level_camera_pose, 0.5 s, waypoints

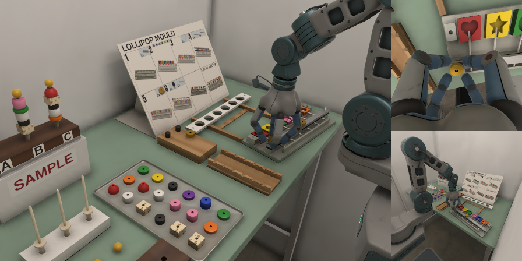R 247 524 836, 0 100 0, 99 0 -14, 37, tips 0 -28 157, 28 0 158, 0 28 157, -28 0 157. Base. Camera 1434, 2 52 85, 100 -4 0
R562631459500600500599500486037t500500500i500500500m500500500r500500500 B500500500

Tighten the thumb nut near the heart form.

R562631459501600500586499551037m500501500
